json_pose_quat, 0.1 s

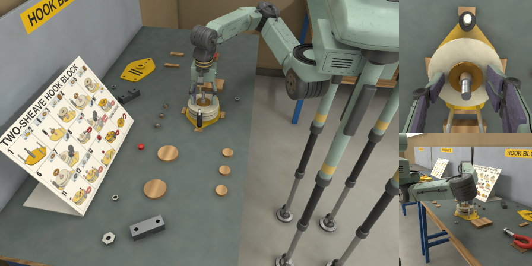R 576 -12 912, 0 0 -100, 100 1 0, 65. Base. Camera 421 901 1603, 13 -72 -68, -98 -18 0
{"arm": {"position": [0.576, -0.012, 0.912], "rotation": [0.000, 0.704, 0.710, -0.001], "gripper": 0.065}, "base": [0.000, 0.000, 0.000]}

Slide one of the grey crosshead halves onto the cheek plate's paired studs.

{"arm": {"position": [0.577, -0.013, 0.937], "rotation": [0.001, 0.704, 0.710, 0.000]}}
